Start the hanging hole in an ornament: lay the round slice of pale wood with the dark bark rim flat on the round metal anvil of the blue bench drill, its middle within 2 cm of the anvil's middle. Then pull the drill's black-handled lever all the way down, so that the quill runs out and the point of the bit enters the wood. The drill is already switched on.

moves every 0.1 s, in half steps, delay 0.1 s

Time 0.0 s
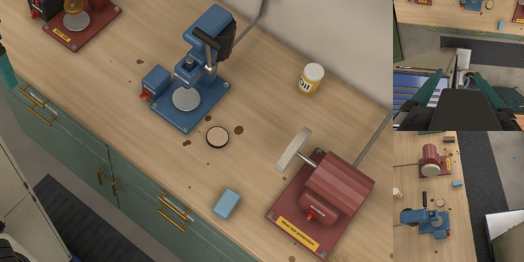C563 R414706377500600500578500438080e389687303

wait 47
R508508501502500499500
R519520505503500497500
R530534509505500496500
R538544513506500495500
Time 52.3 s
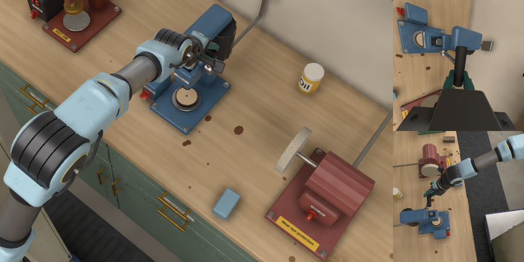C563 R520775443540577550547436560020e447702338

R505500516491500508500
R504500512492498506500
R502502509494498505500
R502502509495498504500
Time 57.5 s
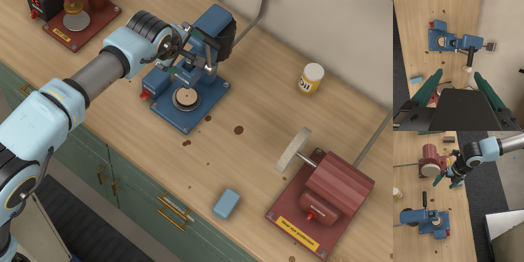C563 R503751423534583544551444565080e429690322

hold
hold
hold
hold
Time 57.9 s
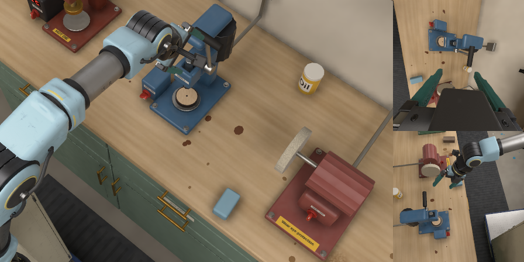C563 R503751423534583544551444565080e429690322

hold
hold
hold
hold
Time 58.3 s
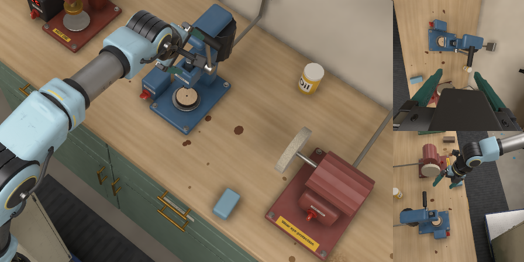C563 R503751423534583544551444565080e429690322

hold
hold
hold
hold
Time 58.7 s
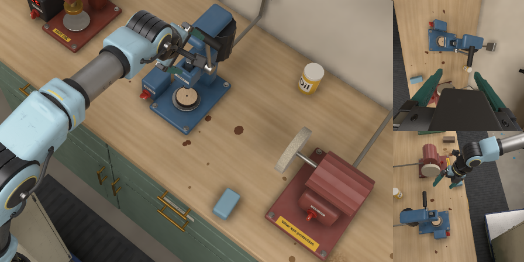C563 R503751423534583544551444565080e429690322

done
